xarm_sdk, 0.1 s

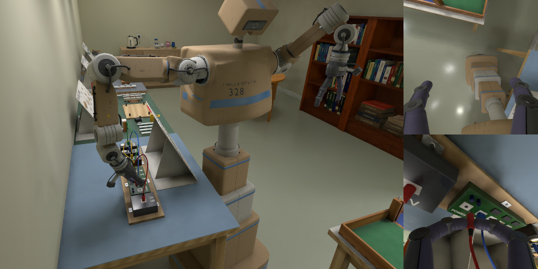R 31 -500 65, -20 45 -87, -92 -39 1, 7, tips 0 -12 130, 0 12 131. L 380 152 417, 0 0 -100, 0 -100 0, 126, tips 0 75 146, 0 -74 147. Base. Camera 880 -810 705, -73 54 -43, 58 82 4
right.set_servo_cartesian([30.7, -499.8, 64.8, 179.2, 29.7, -67.7])
right.set_gripper_position(49)
right.move_thumb(0.0, -12.4, 129.8)
right.move_index(0.0, 11.5, 130.7)
left.set_servo_cartesian([380.4, 151.7, 416.9, -179.9, 0.1, 0.0])
left.set_gripper_position(850)
left.move_thumb(0.0, 74.6, 146.0)
left.move_index(0.0, -74.1, 146.5)
base.move(0.0, 0.0, 0.0)

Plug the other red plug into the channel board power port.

right.set_servo_cartesian([32.6, -491.6, 58.4, 178.7, 32.0, -68.3])
right.set_gripper_position(0)
right.move_thumb(0.0, -11.0, 129.3)
right.move_index(0.0, 8.3, 129.3)
left.set_servo_cartesian([380.2, 151.7, 417.0, -180.0, 0.1, 0.0])
